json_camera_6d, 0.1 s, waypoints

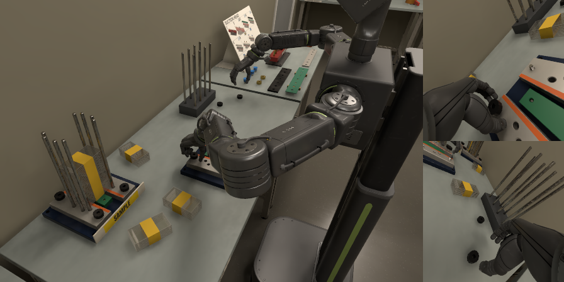R 140 -280 1356, -1 79 61, -97 14 -20, 45, tips 13 11 105, 17 69 105, 3 69 105, -11 69 102, -23 71 91. L -59 52 981, 1 80 60, 81 35 -47, 39, tips 13 -14 104, 20 -65 105, 5 -65 105, -8 -34 55, -18 -33 50. Base. Camera 691, 1 -79 -61
{"right": {"position": [0.140, -0.280, 1.356], "rotation": [0.247, 0.591, -0.768, -0.969, 0.143, -0.201], "gripper": 0.045, "thumb": [0.013, 0.011, 0.105], "index": [0.017, 0.069, 0.105], "middle": [0.003, 0.069, 0.105], "ring": [-0.011, 0.069, 0.102], "little": [-0.023, 0.071, 0.091]}, "left": {"position": [-0.059, 0.052, 0.981], "rotation": [0.583, -0.491, 0.647, 0.812, 0.345, -0.470], "gripper": 0.039, "thumb": [0.013, -0.014, 0.104], "index": [0.020, -0.065, 0.105], "middle": [0.005, -0.065, 0.105], "ring": [-0.008, -0.034, 0.055], "little": [-0.018, -0.033, 0.050]}, "base": [0.000, 0.000, 0.000]}

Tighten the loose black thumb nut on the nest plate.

{"right": {"position": [0.140, -0.281, 1.357], "rotation": [0.250, 0.590, -0.768, -0.968, 0.145, -0.204], "gripper": 0.045, "thumb": [0.013, 0.010, 0.105], "index": [0.017, 0.069, 0.105], "middle": [0.003, 0.068, 0.105], "ring": [-0.011, 0.070, 0.102], "little": [-0.023, 0.071, 0.091]}, "left": {"position": [-0.059, 0.050, 0.981], "rotation": [0.074, -0.606, 0.792, 0.997, 0.045, -0.058], "gripper": 0.039, "thumb": [0.013, -0.014, 0.104], "index": [0.020, -0.065, 0.105], "middle": [0.005, -0.065, 0.105], "ring": [-0.008, -0.034, 0.055], "little": [-0.018, -0.033, 0.050]}, "base": [0.000, 0.000, 0.000]}
